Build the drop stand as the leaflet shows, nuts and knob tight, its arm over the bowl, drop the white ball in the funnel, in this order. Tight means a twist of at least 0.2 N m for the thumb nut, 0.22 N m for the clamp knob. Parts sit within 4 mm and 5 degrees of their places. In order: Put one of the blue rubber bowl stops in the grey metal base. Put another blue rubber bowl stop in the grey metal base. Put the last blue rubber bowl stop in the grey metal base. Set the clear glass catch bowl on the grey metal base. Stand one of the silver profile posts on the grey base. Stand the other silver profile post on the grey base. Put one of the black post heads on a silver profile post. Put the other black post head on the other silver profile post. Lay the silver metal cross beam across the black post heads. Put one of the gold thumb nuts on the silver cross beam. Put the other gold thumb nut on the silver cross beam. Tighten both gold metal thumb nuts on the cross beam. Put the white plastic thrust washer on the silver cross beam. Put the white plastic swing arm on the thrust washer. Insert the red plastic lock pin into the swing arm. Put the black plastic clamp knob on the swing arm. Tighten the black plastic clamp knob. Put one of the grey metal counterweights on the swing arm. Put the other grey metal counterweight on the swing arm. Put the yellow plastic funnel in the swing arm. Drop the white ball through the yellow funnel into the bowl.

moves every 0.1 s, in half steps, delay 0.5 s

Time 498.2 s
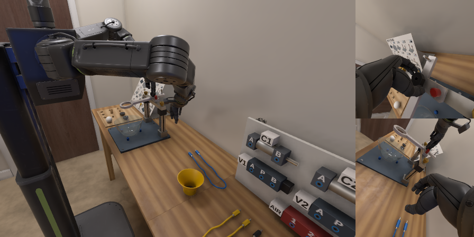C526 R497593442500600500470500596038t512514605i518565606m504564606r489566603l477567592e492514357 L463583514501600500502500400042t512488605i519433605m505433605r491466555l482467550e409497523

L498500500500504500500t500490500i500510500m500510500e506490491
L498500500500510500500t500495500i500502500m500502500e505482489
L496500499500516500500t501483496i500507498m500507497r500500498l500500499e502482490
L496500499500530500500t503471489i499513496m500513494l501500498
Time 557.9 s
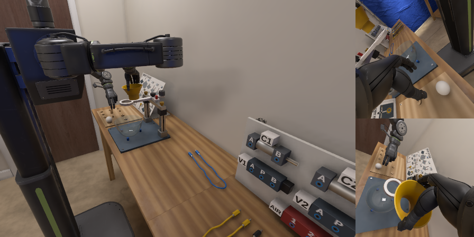C526 R436564481500600499497501600080t513481599i518595601m503594603r489593600l477585587e490513404 L386616532500600500445500583061t512497605i520424605m505425605r492466555l482467549e325523534

hold
hold
hold
hold
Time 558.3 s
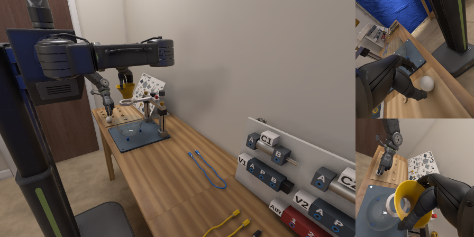C526 R426568492500600499496501600080t513481599i518595601m503594603r489593600l477585587e484517418 L380627533500600500446500584061t512497605i520424605m505425605r492466555l482467549e327526535

R501500496
L501498496
R501500494 L503498495
R501500494 L503498495
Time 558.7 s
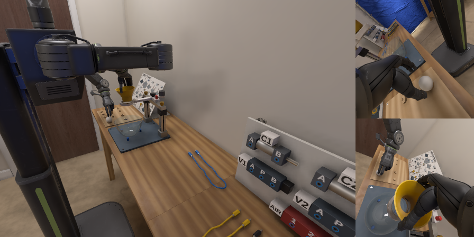C526 R425572493500600500496500600080t513481599i518595601m503594603r489593600l477585587e483519419 L380628533500600500447500585061t512497605i520424605m505425605r492466555l482467549e328526535

R501500494
hold
hold
hold
R499496496501500504500
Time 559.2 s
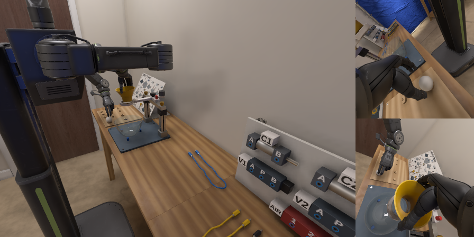C526 R425572493500600500496500600080t513481599i518595601m503594603r489593600l477585587e483520419 L380628533500600500447500585061t512497605i520424605m505425605r492466555l482467549e328527535

R497494493502500509500t498503501i500496502
R495492493502500511500
R493492492502500511500
R495494495500500508500
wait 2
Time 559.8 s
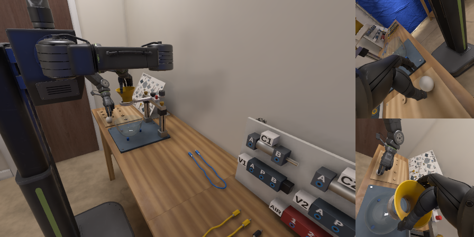C526 R425572492500600500496500600080t513481599i518595601m503594603r489593600l477585587e483520419 L380628532500600500447500585061t512497605i520424605m505425605r492466555l482467549e328527535

hold
hold
R499498496
R499500496502500502500
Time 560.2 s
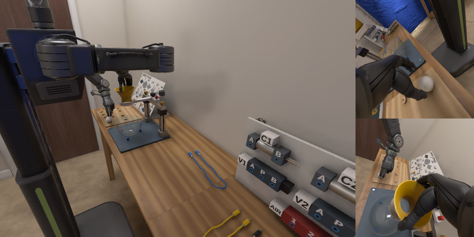C526 R425571492494600501496499600080t513481599i518595601m503594603r489593600l477585587e484521417 L380628532500600500447500585061t512497605i520424605m505425605r492466555l482467549e328527535

R499504496
R499508496501500504500
R498512498
R500516498e500508498
R500520498e498510502
R499526496e498510502
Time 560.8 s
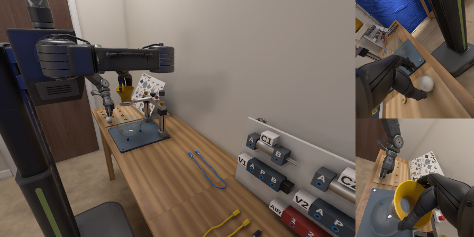C526 R424571492493600501497499600080t513481599i518595601m503594603r489593600l477585587e484521416 L380628532500600500447500585061t512497605i520424605m505425605r492466555l482467549e328527535

R499534496
R499532496
R499528496
R499518496
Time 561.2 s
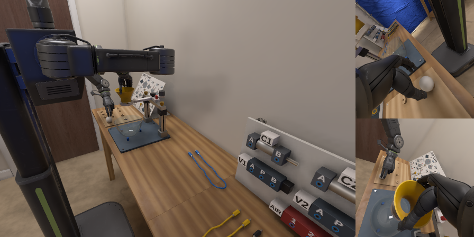C526 R424573492491600501497499600080t513481599i518595601m503594603r489593600l477585587e485523416 L380628532500600500447500585061t512497605i520424605m505425605r492466555l482467549e328527535

hold
hold
hold
hold
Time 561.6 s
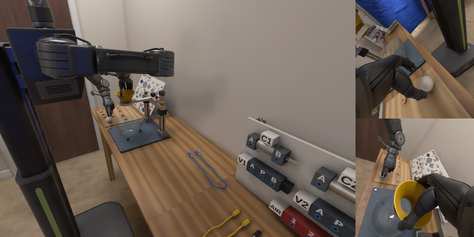C526 R424578492491600501496499600080t513481599i518595601m503594603r489593600l477585587e484525416 L380628533500600500447500585061t512497605i520424605m505425605r492466555l482467549e328526535

hold
hold
R498498498
hold
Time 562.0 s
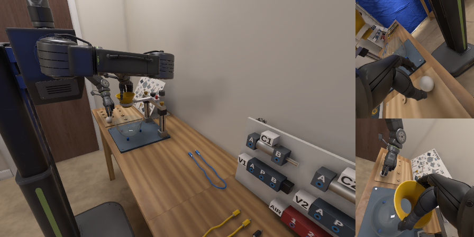C526 R424581491491600501497499600080t513481599i518595601m503594603r489593600l477585587e484527416 L380628532500600500447500585061t512497605i520424605m505425605r492466555l482467549e328526535

hold
R498498498 L498510498
L498526498
L496546499
L496556499e539530511
L496552499
L498538498
L498520498
L498508498
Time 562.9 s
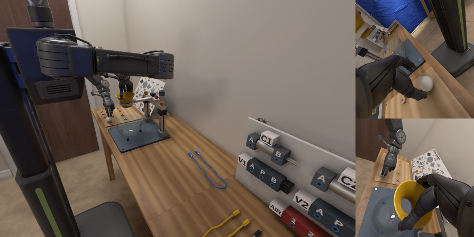C526 R424581492491600501497499600080t513481599i518595601m503594603r489593600l477585587e484527416 L380629532500600500447500585061t512497605i520424605m505425605r492466555l482467549e329527536

hold
hold
hold
Lt500496500i500505500m500505500l501501501
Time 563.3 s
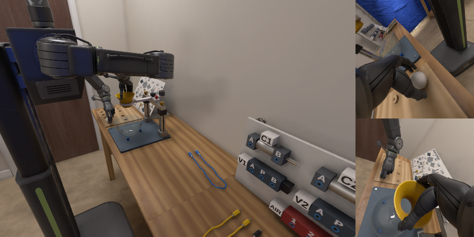C526 R424581492491600501497499600080t513481599i518595601m503594603r489593600l477585587e484527416 L380638533500600500447501585061t512497605i520424605m505425605r492466555l482467549e334532537

hold
Lt500496500m500505500
Lt500496500i500505500m500505500
Lt500496500i500505500m500505500
Lt500496500i500505500m500505500
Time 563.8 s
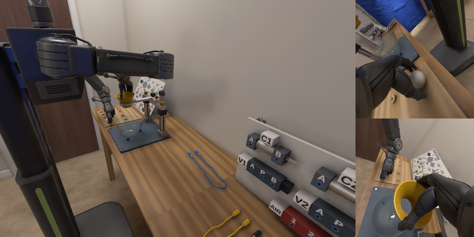C526 R424581492491600501497499600080t513481599i518595601m503594603r489593600l477585587e484527416 L380639533500600500447500585061t512497605i520424605m505425605r492466555l482467549e335533537

Lt500496500i500505500m500505500
Lt500496500i500505500m500505500
Lt500496500i500505500m501500500
Lt500501500i500502500
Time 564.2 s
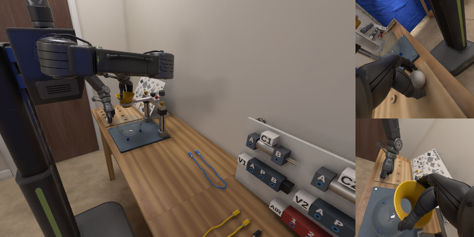C526 R424581492491600501497499600080t513481599i518595601m503594603r489593600l477585587e484527416 L380639533500600500447500585052t513494605i519429605m505430605r492466555l482468550e335533537

Lt500496499m500503499l500500499
Lt501491499i500504499m500506499r500500497l500500498
Rt500503501i499496501m501496501 Lt501493499i500503499m500504499
Lt500493499i500504499m500504499l501500498
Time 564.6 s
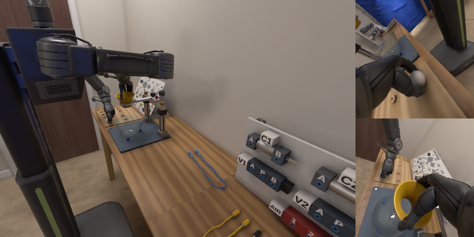C526 R424581492491600501497499600080t513481599i518595601m503594603r489593600l477585587e484527416 L380639533500600500447500585040t513489605i520436605m505436605r492466555l482468550e335533537

L501494496r500500498l501500498
L501486496r500500498
L500478498t500492500r500500498l500500498
L498474498r500500498
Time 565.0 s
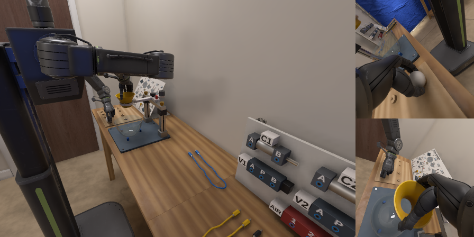C526 R424581492491600501497499600080t513481599i518595601m503594603r489593600l477585587e484527416 L380639533500600500447500585039t513488604i520437605m505437605r492466555l482467549e335533537

L498476498l500499499
Lt501492499m500504499r500499498l500499499
hold
Lt501491499l500499499
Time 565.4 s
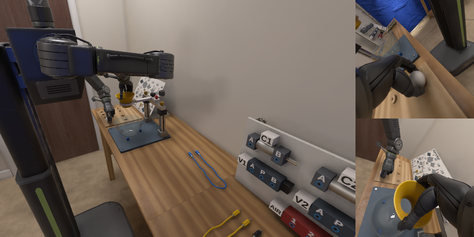C526 R424581492491600501497499600080t514481599i518595601m503594603r489593600l477585587e484527416 L380639533500600500447500585038t513488604i520438605m506437605r492466552l483467547e335532537

Li499504500r500499499l500499499
Lm500505499
Rt501502501i500497501m501497501r500498501 L498494498
Rt499501500i500499500m500499500r500499500l500501500 L503482495r500499499l500500499
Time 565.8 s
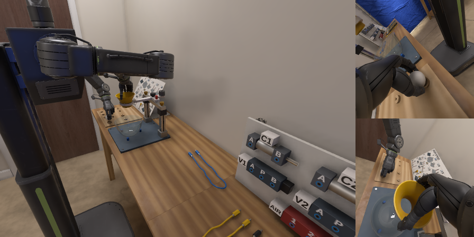C526 R424581492491600501497499600080t514481599i518595601m503594603r489593600l477585587e484527416 L380635533500600500447500585038t513488605i520438605m506437605r492466550l482467545e332530537

Rt500499500i500501500m500501500r500501500 L508462490t500490499i500505499
Rt499499499i500502499m500501499r500502499 L518430482
R499496496t499498499i500502499m500502499r500502499l500502499 L524400475
R499488496t499498498i500502498m500502498r500502498 L531376470
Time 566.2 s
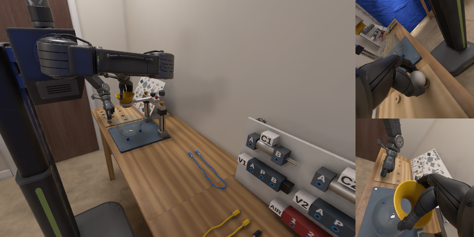C526 R424581492491600501497499600080t514481599i518595601m503594603r489593600l477585587e484527416 L380635533500600500447500585038t513488605i520438605m506437605r492465548l482466544e332530537

R503480495t500495496i500505496m500507495r500507495l500505497 L534364468
R511462488500498500500t499493495i500509494m500510493r500508495l499513489 L534358466
R526450477500494498500t500495496r500509494 L532356464
R549452453500490498500t500498498r500506495 L533354462
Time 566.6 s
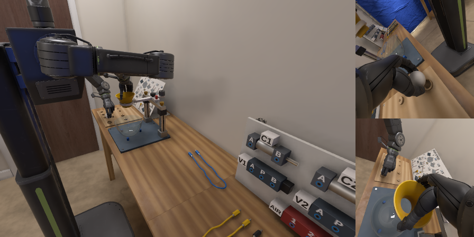C526 R424581492491600501497499600080t514479598i518596600m503595603r489595600l477586587e484527416 L381630532500600500447500585038t513488605i520438605m506437605r492464548l482466543e330527536

R573466430501488496500l499504496 L537356461
R591488411499486496500i500500499m500501499l499503497e547470381 L544364456e485492493
R600502401499484494500l499503497e539474367 L552376448e505500503
R604512398499484494500l499503497e531476359 L567398435e528508521
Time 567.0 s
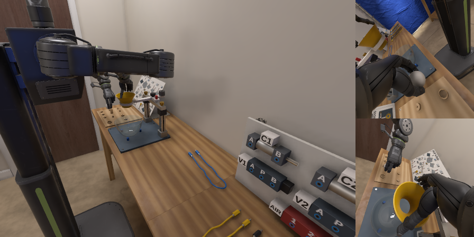C526 R425578491491600501496499600080t513474594i518602596m503602598r489601596l477592583e485525415 L386609527500600501447500585038t513488605i520438605m506437605r492464548l482466543e320520532

R606514398499484494500l499503496 L582418424
R608516399499484494500 L595434414
R608518399499484494500 L600442409
R606516398499484494500 L600456409t502490499i499504499r499500499l500499500
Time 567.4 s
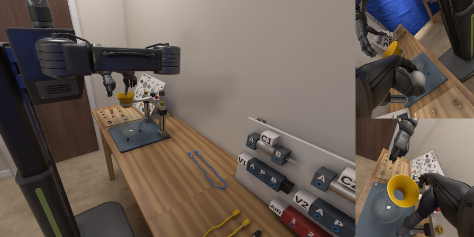C526 R432572484492600501491498600080t513472592i518606594m503606595r489606591l476598577e491520402 L391589522500600501447500585037t513488605i520438605m506437605r492464548l482466543e315516528

R601516401499484496500 L595474412e619510547
R583512420499488496500 L580510423e611512535
R562510442499490496500 L565542436
R536506467 L546564457
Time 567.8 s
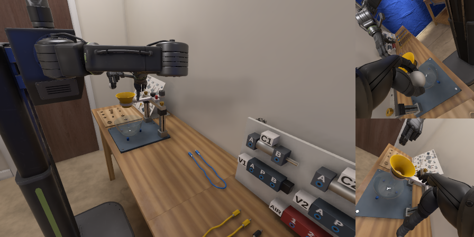C526 R452574466496600501481499598080t513472592i518606593m503607594r489607591l475601575e495517379 L404571510500600501447499585037t513488605i520438605m506437605r492464548l482466543e321517533

R516502485 L528566473
L513554488
L503536495
L499520496t499490498
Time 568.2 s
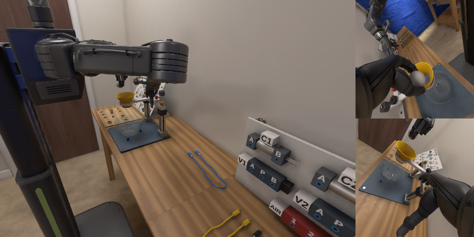C526 R468577451499600501473499596080t513472592i518606593m503607594r489607591l476601575e492516358 L420566497500600501447499585038t514488605i520438605m506438605r491464547l481465543e340519540

L498508498
hold
hold
hold
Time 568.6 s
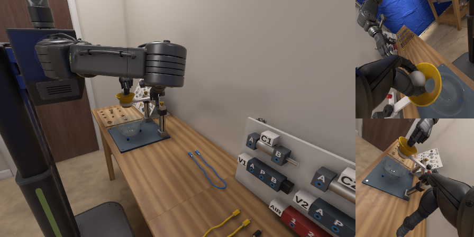C526 R473577447500600500470500595080t513472592i518606593m503607594r489607591l476601575e491516353 L426575491500600500447500585038t514488605i520438605m506438605r491464547l481465543e349523542

hold
hold
R498500500 L496500499
hold
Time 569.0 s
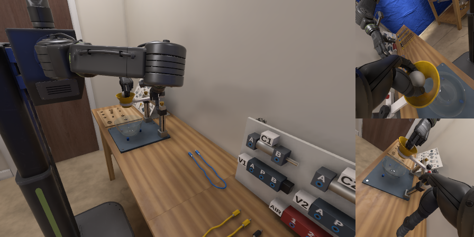C526 R473577447500600500470500596080t513472592i518606593m503607594r489607591l475601575e491516353 L427579491500600500447500585037t513487604i520438605m506437605r491464547l481465543e350524542

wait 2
Lt501493500i499503500m500504500
Lt500498500i500501500m500501500
Lt500501500i500499500m500499500
Lt500501500i500499500
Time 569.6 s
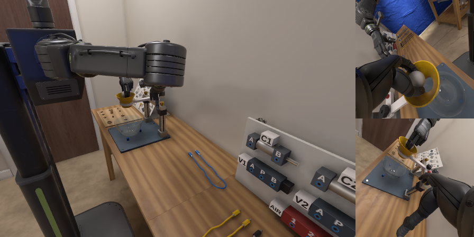C526 R473577447500600500470500596080t513472592i518606593m503607594r489607591l475601574e491516354 L427579491500600500447500585037t513487604i520438605m506437605r491464547l481465543e350524542

Lt500502500i500498500m500498500
Lt500502500i500497500m500497500
Lt500505500i500493500m500493500r500501501l500500501
Li500493500m500493500l500500502
Lt500503500i500494500r500502505l500501503
